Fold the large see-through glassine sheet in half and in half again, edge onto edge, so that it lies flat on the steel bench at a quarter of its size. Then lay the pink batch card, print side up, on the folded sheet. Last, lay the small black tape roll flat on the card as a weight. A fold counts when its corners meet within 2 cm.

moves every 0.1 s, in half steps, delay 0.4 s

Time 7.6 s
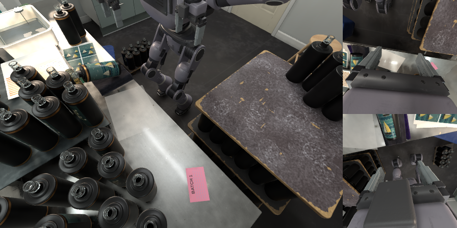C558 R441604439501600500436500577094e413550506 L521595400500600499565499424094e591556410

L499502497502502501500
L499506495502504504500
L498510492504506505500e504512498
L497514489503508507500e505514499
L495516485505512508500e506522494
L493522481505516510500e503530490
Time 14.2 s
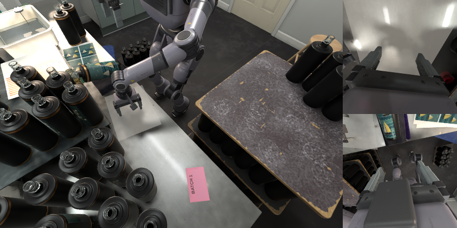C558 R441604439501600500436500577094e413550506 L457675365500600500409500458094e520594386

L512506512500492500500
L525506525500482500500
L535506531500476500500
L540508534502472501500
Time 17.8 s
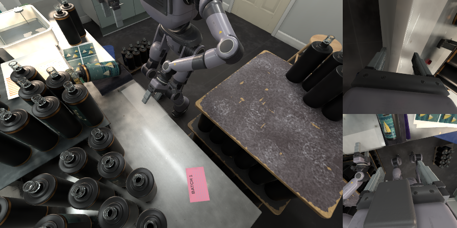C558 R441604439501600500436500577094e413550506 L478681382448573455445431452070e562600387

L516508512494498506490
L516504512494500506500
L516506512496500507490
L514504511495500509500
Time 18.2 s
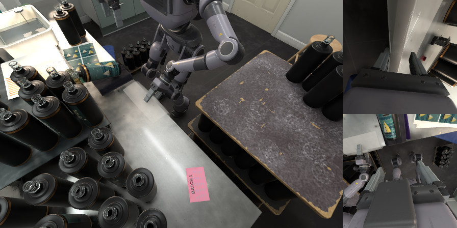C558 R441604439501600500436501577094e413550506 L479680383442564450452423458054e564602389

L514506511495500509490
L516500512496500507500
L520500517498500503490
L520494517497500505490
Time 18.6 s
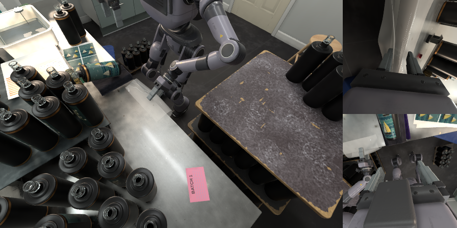C558 R441604439501600500436500577094e413550506 L481679385437555445458417463039e566604390

L518494516497500505490
L515486514498500503490
L517484515500498500494
L516482512502500497495
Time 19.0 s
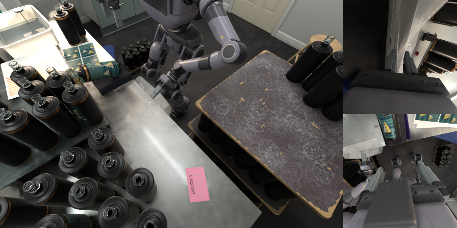C558 R441604439501600500436500577094e413550506 L484678388434549443463413467020e568605391

L513482510504500493500
L511482509507500492500
L509484508508500491500
L506490506506500494500
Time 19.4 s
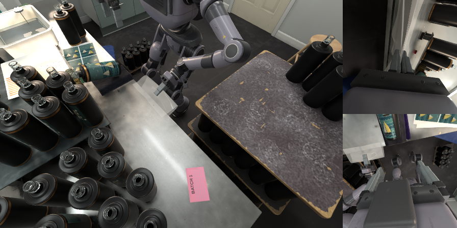C558 R441604439501600500436500577094e413550506 L488675391434547442465412468006e571604392

hold
hold
hold
hold
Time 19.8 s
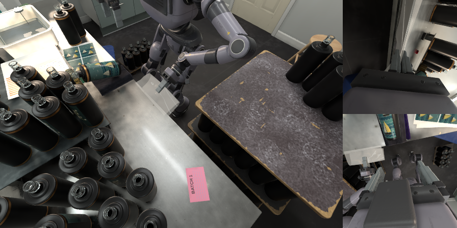C558 R441604439501600500436500577094e413550506 L490671393437554445460416464006e575600393

hold
L502488501507500488500
L505476503516500477500
L504476505519500476500
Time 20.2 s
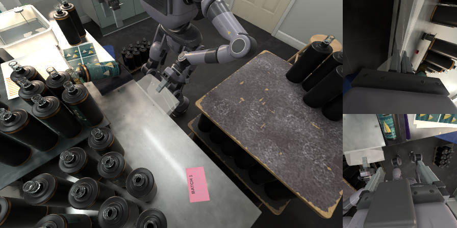C558 R441604439501600500436500577094e413550506 L490671393437554445460416464006e575600393

L502484504520500479500
L502486504520500479500
L503486502519500476500
L503486502519500476500
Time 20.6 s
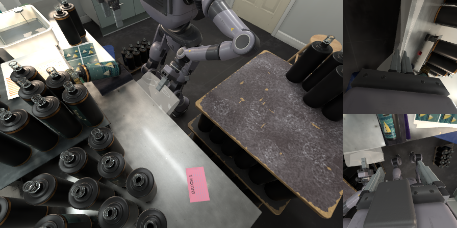C558 R441604439501600500436500577094e413550506 L491667393443565449451424457006e577596393

L503482502520500479500
L503468502520500479500
L502452501518500478500
L499444502512500484500
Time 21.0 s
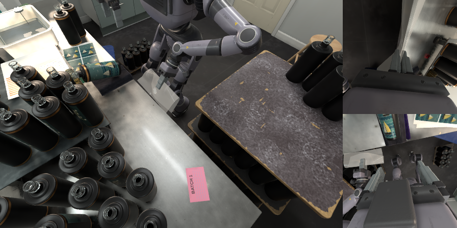C558 R441604439501600500436500577094e413550506 L491664394455580460440440447006e578592393

L497442498508500491500
L489446491500500500500
L481454481494500506500
L470480472493500508500
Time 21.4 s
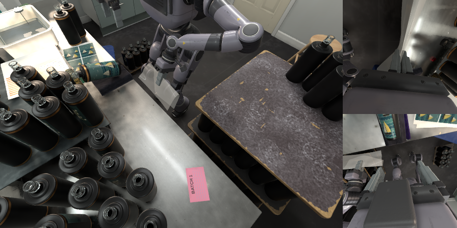C558 R441604439501600500436500577094e413550506 L492655394468590471432457440006e577589392

L457506462493500508500e474500484
L445522452492500509500
L436524444491500511500
L430524441492500509500
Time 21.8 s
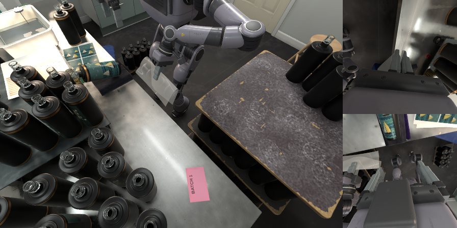C558 R441604439501600500436500577094e413550506 L488645391467590471432456441006e576587392

L430522438492500509500
L430520438492500509500
L430518438492500509500e445512487
L436520444492500509500e450510490
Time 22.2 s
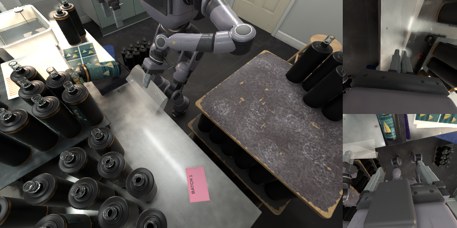C558 R441604439500600500436500577094e413550506 L476649380462586466436448443006e568589388

L448522454491500511500
L477532479491500511500
L507542504491500511500
L520544517490500513500
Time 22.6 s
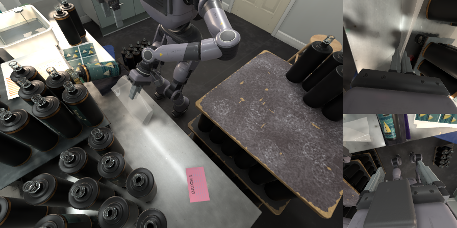C558 R441604439500600500436500577094e413550506 L460654367456581461439441447006e555592385

L523540521490500513500
L521532520491500511500
L519524519491500511500
L520518517490500513500
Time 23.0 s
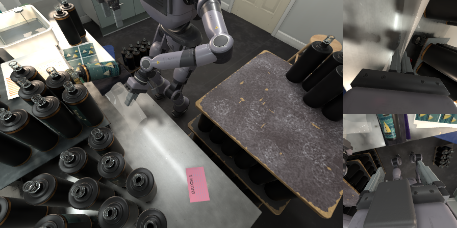C558 R441604439501600500436500577094e413550506 L457661364450575456444433451006e551596384

L520516517491500511500
L518514516491500511500
L513510513492500509500
L508506507
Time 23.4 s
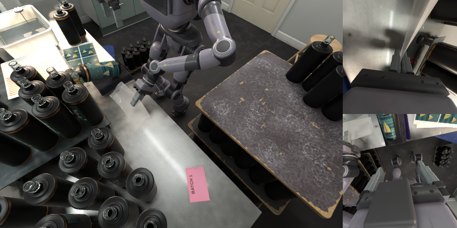C558 R441604439501600500436500577094e413550506 L462668368444566451450425456006e557601386

L502502504499500502500
hold
L500500500
hold
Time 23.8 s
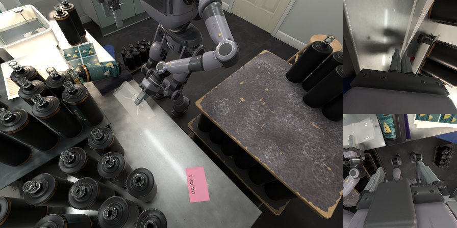C558 R441604439501600500436500577094e413550506 L465670371439559447455419461006e561604388

hold
L498494496500498500513
L497490493500498500526
L494488494
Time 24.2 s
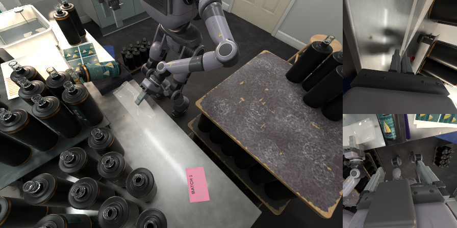C558 R441604439501600500436500577094e413550506 L466670371439559447456419461006e561605389

L494490494500500500538
L495490497
L495490497
hold
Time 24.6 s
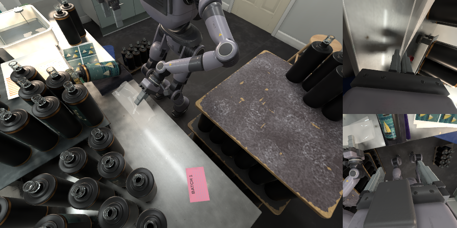C558 R441604439501600500436500577094e413550506 L465669370440559446456419461006e561604388

L502498501
L517500515
L532500529
L540500534
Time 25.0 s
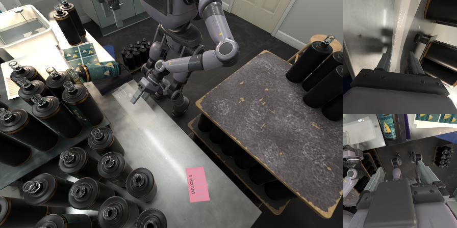C558 R441604439501600500436500577094e413550506 L464667369440559446456419461044e561604388

L540500534
L537486532
L531470526502498501497
L523464512510488499500
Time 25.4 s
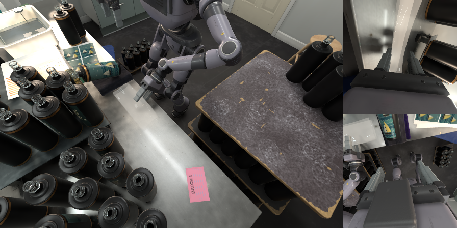C558 R441604439501600500436500577094e413550506 L469667374440559446456419461044e563603389

L513468498518474497493
L506482487527462498500e477490488
L503500483532456498489
L503508480534454497500
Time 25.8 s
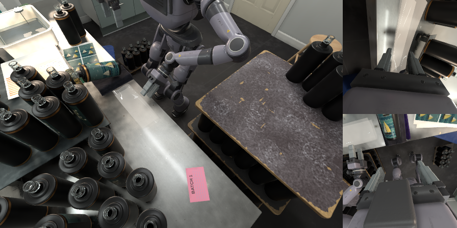C558 R441604439501600500436500577094e413550506 L476662380440559446457420459044e570600391

L503510480534452497496
L504508482534452497500
L503506483534452497496
L502506485534452497500
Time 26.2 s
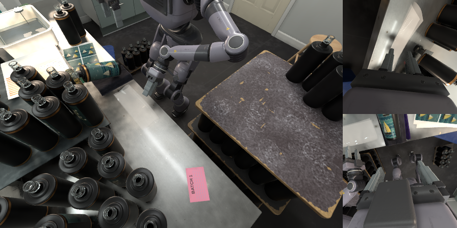C558 R441604439501600500436500577094e413550506 L478660377458572445472432432033e567598389

L502508485534454497496
L502506485534454497500
L501506487534452497496
L500506488534452497500
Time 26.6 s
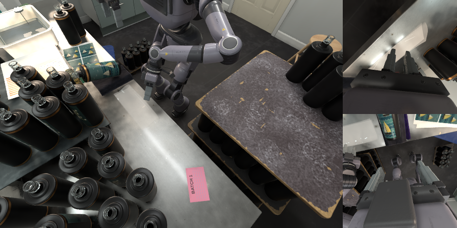C558 R441604439500600500436500577094e413550506 L478661373478586454501453412025e560599387

L500504488534454497496
L499504490532456498500e479498496
L498504492527460498500
L498502492523470497500
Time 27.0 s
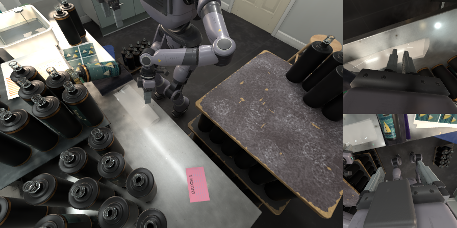C558 R441604439501600500436500577094e413550506 L479663370493596473534477409017e554600386

L499502495515480498500
L502500497507490500500
hold
L500500500
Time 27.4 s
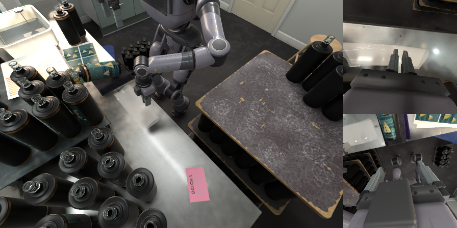C558 R441604439501600500436500577094e413550506 L478664368499600495561496421013e549600385

hold
L499504502500500500500
L497524505503500502500
L493542508504502505500
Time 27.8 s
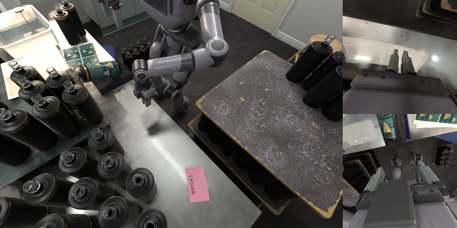C558 R441604439501600500436500577094e413550506 L478664368500600500566500425013e547601385

L491542506504504505500
L494536506
L498530503502500501500
L499524502502500501511
L495512504
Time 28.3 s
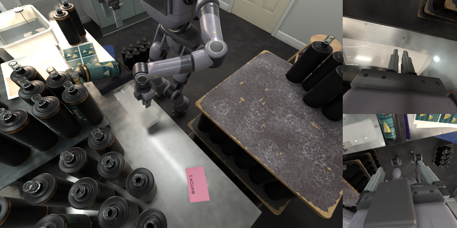C558 R441604439501600500436500577094e413550506 L478668368498600502566503425013e547603385

L494508510500500500525
L493508512
L493508512499500497525
L492508514
